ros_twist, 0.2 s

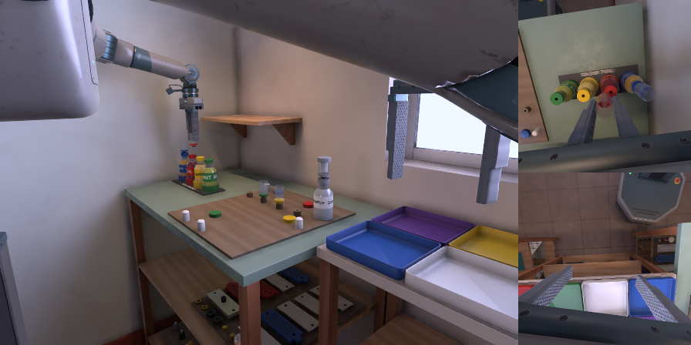R 541 -324 252, 0 0 -100, 0 100 0, 128. L 471 749 207, 0 -1 -100, -22 98 -1, 32. Base. Camera 133 -619 374, 41 88 -23, 90 -43 -3

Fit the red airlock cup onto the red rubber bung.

right_twist: {linear: {x: 0.000, y: 0.000, z: 0.000}, angular: {x: 0.00, y: 0.00, z: 0.00}}
right_gripper: {position: 0.128}
left_twist: {linear: {x: 0.000, y: 0.016, z: -0.004}, angular: {x: 0.00, y: 0.00, z: 0.00}}
left_gripper: {position: 0.027}
cmd_vel: {linear: {x: 0.000, y: 0.000}, angular: {z: 0.00}}
